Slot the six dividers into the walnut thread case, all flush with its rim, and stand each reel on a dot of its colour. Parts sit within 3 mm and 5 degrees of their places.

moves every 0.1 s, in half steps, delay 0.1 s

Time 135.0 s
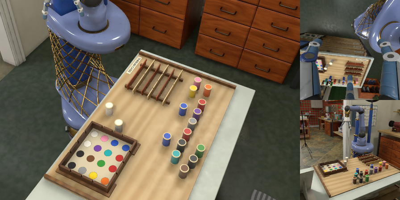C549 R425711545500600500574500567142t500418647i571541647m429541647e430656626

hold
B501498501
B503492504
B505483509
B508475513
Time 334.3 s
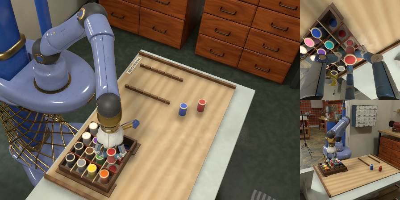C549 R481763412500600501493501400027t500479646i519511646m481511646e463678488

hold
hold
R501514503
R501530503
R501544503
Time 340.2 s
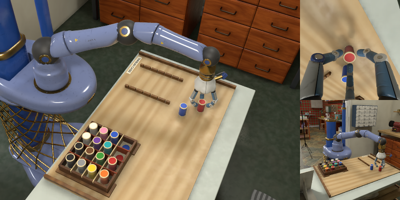C549 R570779488506600499492500400039t500472646i524514646m476514646e490713515

Rt500504500i496498500m503498500
Rt500504500i496498500
Rt500509497i489493495m512493495
Rt500518491i478486486m523487486
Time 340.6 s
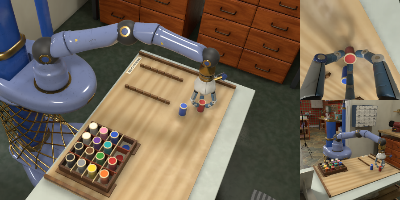C549 R571780488506600499493500400031t500476647i520512647m480511646e490713515

Rt500521489i474484483m527485483
Rt500518491i478487486m523487486
Rt500517492i479487488m522487487
R500496500t500516492
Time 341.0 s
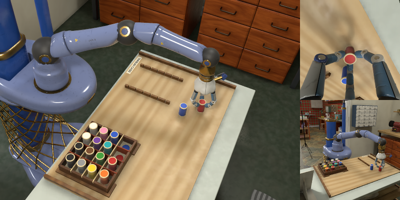C549 R571780488506600499492500400027t500478646i519511645m482510645e490713515

R499484502i480487488m521488488
R499466502
R500438500
R494418494t500517492i479487488m522488487
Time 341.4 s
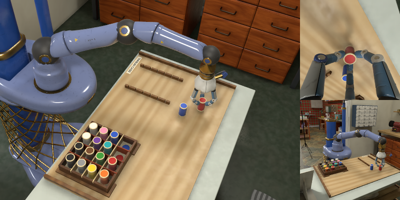C549 R571777489506600499493500400027t500478646i519511645m482510645e490712514

R465424472
R434442451e464420526
R413464438e459418529
R407484430499502502500
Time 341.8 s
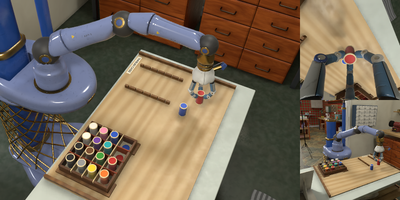C549 R563761483506600500493500400027t500478646i519511645m482510645e485700515

R409498426499504502500
R405502423499504504500
R403500424501504504500
R401500423499504504500e469462486
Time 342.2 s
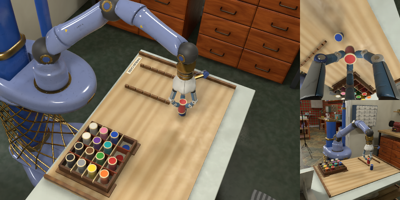C549 R543760467506600500490500400027t500478646i519511646m482510645e476686517

R401502423499504504500e471468484
R400502425499504502500e473472479
R404502426499504502500
R403502424499504504500
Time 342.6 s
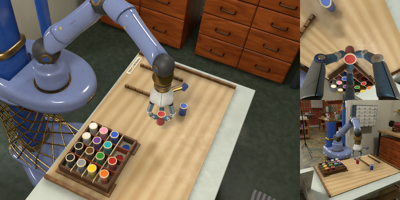C549 R522760451505600500488500401027t500478646i519511646m482510645e469678513

R405498424501504504500
R405496424
R408500428499502502500
R414504434
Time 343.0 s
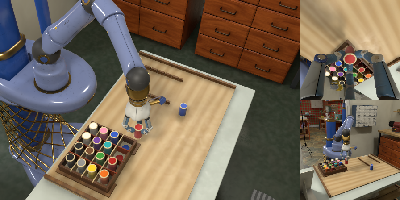C549 R498760433504600500485501401027t500478646i519511646m482510645e462673502

R440508453
R468512475
R487512489
R497510497
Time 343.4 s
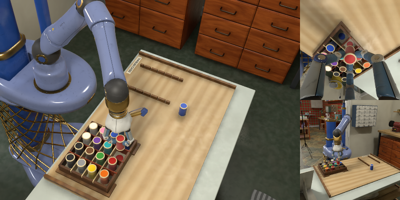C549 R486762424503600500484501401027t500478646i519511646m482510645e460673498

R500506500i480486487e509506503
hold
R502500501
R500500500
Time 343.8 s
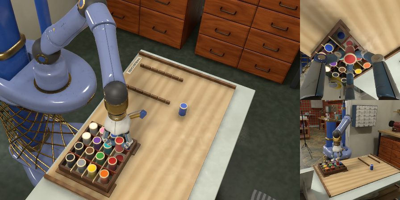C549 R486763424503600500484500401027t500478646i519511645m482510645e462674498

hold
hold
R500514500
R500532500501500498500
R498544499
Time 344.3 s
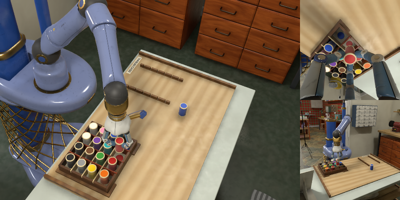C549 R486764424503600500484500401027t500478646i519511645m482510645e462674498

R498550499501502498500
R500544500
R500534500
R500524500
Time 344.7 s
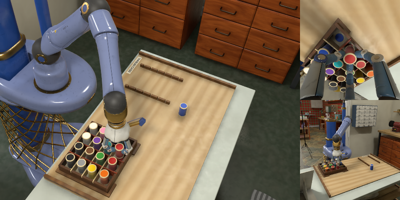C549 R486775424504600500484501401027t500478646i519511645m482510645e465677495

R499518502t500514494i484489491m517491491
R499512502t500505498i494496497m506497497
R499506502t500499500i501500500m499500500
R500502500t500499500i501500500m499500500
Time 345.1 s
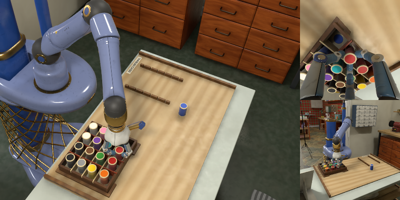C549 R486779424504600500484501401028t500477646i519511646m482510645e466678494

Rt500498500i501501500m499501500
Rt500498500i501501500m498501500
Rt500496500i503502500m495503500
Rt500496500i504502500m495503500
Rm496503501
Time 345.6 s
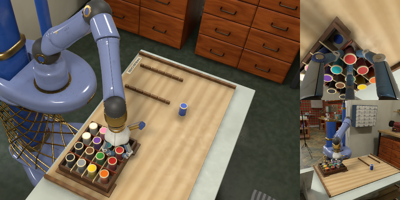C549 R486779424504600500484501401037t500473646i523513646m478513646e466678494

R500498500i502501501
R500492500
R503484499m499500500
R503472499m499500500
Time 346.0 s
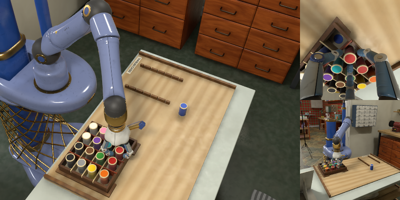C549 R486778424504600500484501401042t500471646i526515647m475515647e466678494

R506464506t500499501
R534464530
R565472557e508498547
R586484577e517506556
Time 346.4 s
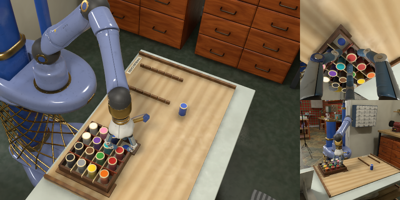C549 R492771429504600500484501401044t500470647i526515647m474515647e464676498

R595494588501500503500
R597500589
R595504588501498503500
R595502588
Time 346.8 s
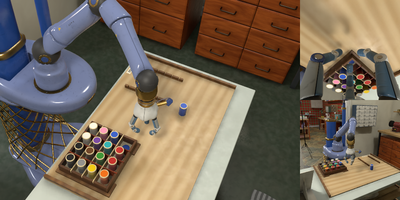C549 R515770450502600500484501401044t500470647i526515647m474515647e470679512

R595500590501500503500
R595500588e532538538
R600502588500500500500e536546533
R596502584500500500500e532546523
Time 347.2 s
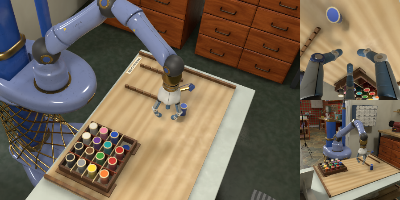C549 R534770467500600500484500401044t500470647i526515647m474515647e475685518

R584502578e529542516
R562506556
R536512531
R516512509
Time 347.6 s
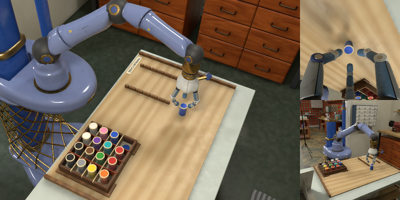C549 R550771482500600500484500401044t500470647i526515647m474515647e481694522

R504512499
R499506497
R498502499500500500500
hold
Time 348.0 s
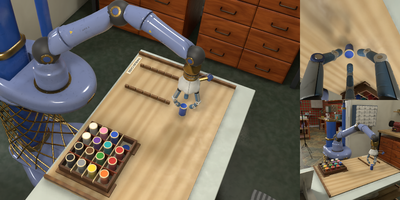C549 R551773482500600500484500401044t500470647i526515647m474515647e482696522

hold
hold
R496512501
R491524501
R493526502
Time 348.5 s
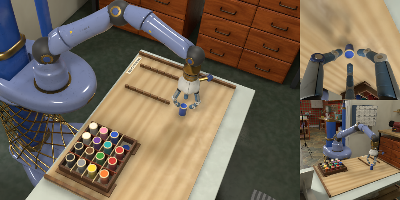C549 R551774482500600500484500401044t500470647i526515647m474515647e482696522

R497524501t500504500i497498500m502499500
R500520500t500506500i495497500m504498500
R500512500t500506500m504498500
Rt500506500i495497500m504498500
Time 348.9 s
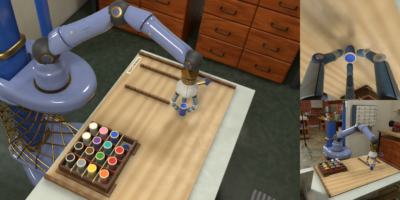C549 R550780482500600500484500401038t500473647i523514647m476514647e483697523

Rm504498500
Rt500504498i495497498m504498498
Rt500509496i488493494m510494495
Rt500511495i486491493m512493494
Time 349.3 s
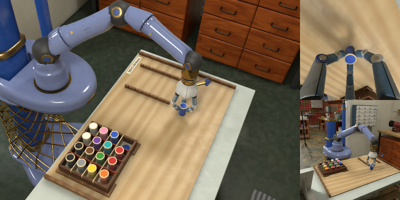C549 R550780482500600500484500401030t500478647i520512647m479512647e483697523

Rt500509496i488493494m510494495
Rm510495496
hold
R500498500i489492494
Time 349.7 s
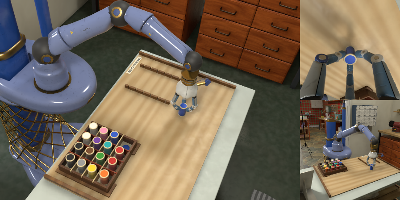C549 R550780482500600500484500401028t500479646i519512646m480511646e483698523

R500486500m511494495
R500466500
R499438502
R492420498t500510496i488492494
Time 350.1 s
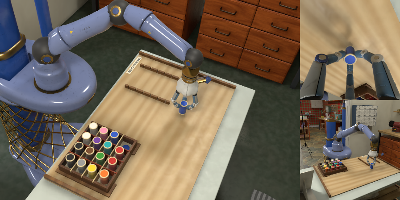C549 R550775483500600500484500401028t500479646i519511646m480511646e482696523

R468426475i487492494
R442442452t500511495i485491493m513493494e468456494
R422468436t500513494i484490491m515492493e466456493
R413488431t500514494i482489490m517491492e466456489
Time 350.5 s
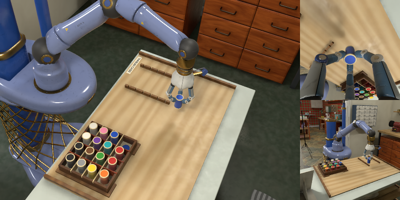C549 R539760474501600500484501401028t500479646i519511646m480511645e474685521

R410498428e468460483
R409500426e470466477
R411500426e473470474
R409498426e474472470
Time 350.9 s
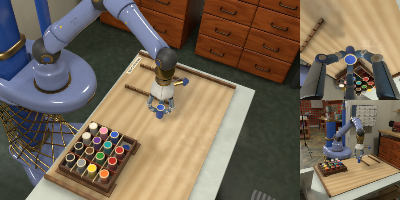C549 R522760460501600501484501401027t500479646i519511646m481511645e469678518

R411496426e475478468
R411496424e478482465
R416500430
R426506438
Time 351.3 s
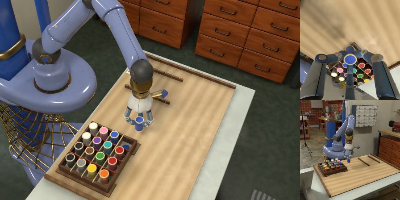C549 R502760444501600501484501401027t500479646i519511646m481511645e463673511

R449510458
R471510478t500511495i485491492m513493494
R488510492t500510496i487492493m512494495
R499510497t500509496i487492494m511494495
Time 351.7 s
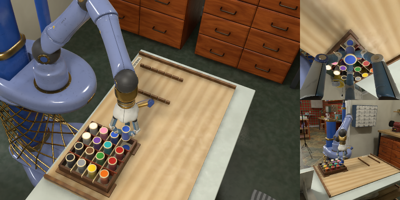C549 R492762436500600501484501401028t500479646i519511646m480511645e460671506

R502506501
R501502503
hold
R500500500
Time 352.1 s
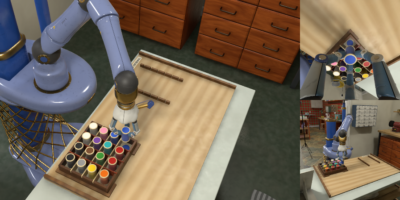C549 R492763436500600500484500401028t500479646i519511646m480511646e461672506

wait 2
R500514500
R502530501
R500544500501500498500
R498550499
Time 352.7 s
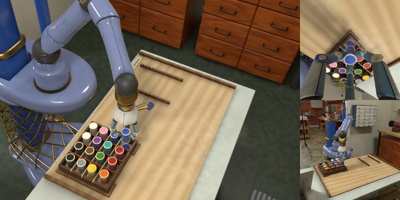C549 R492768436500600500484501401028t500479646i519511646m480511646e463673504

R498546499t500511495i485491492m513494494
R498538499498500499500t500512495i483490491m515492493
R502526501t500514494i481489490m517491492
R502518501t500511495i485491492m513493493
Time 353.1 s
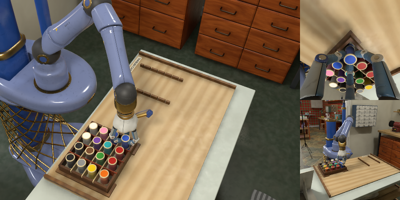C549 R492776436501600500484501401028t500479646i519511646m481511646e465676503

R500512500t500504499i495497498m505498498e508508502
Rt500499500i501500500m499500500
R499502502t500498500i501501500m499501500
Rt500498500i501501500m498501500
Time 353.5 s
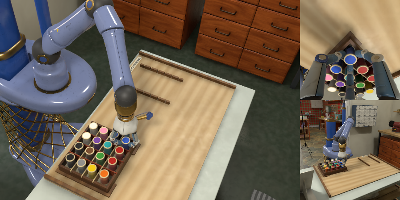C549 R492779436501600500484500401030t500478646i520512646m480512646e467677503

Rt500498500i502501500m498501500
Rt500495500i504502500m496502500
Rt500495500i504502500m496502501
Rt500496500i503502500
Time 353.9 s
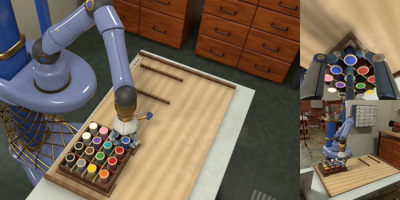C549 R492779436501600500484500401038t500474646i524513646m476514646e467677503

R500498500t500498500
R501490498
R501482498t500499500
R499472497
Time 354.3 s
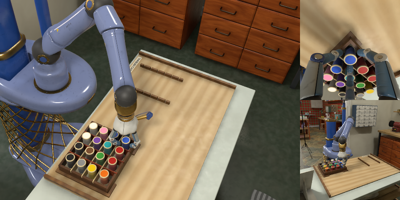C549 R492779436501600500484500401043t500471646i526515646m475515647e466677503

R496458499t500497500i503502500m497502500
R487426500t500491500i507504500m492504500
R473400498t500487500i512507500m488507500
R453398495501500503500t500484500i514508500m486508500
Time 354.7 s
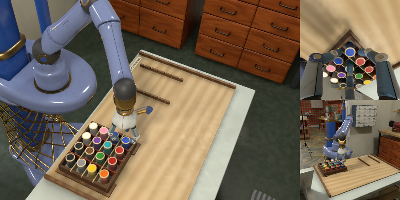C549 R491768436501600500484500401050t500467646i529516647m471516647e461672505

R439408495t500483500i516509500m485509500e446464512
R447434495t500485500i514508500m486508500
R463462496i509505500m491505500
R478482497
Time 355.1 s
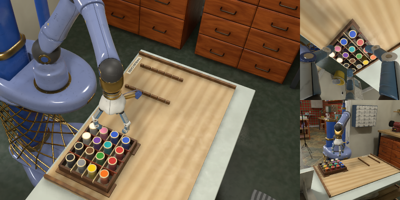C549 R479748435501600500484500401095t500444646i548528647m452527647e448664508

R488492498
R496496501
R500498500
hold
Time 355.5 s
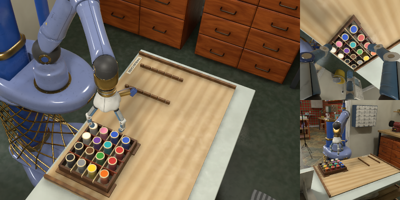C549 R477746435500600500484500401099t500442646i550529647m450529647e447663508

hold
hold
hold
hold
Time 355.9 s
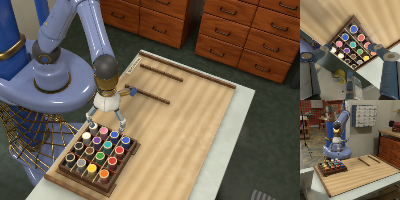C549 R477746434500600500484500401099t500442646i550529647m450529647e447663508

hold
hold
hold
hold
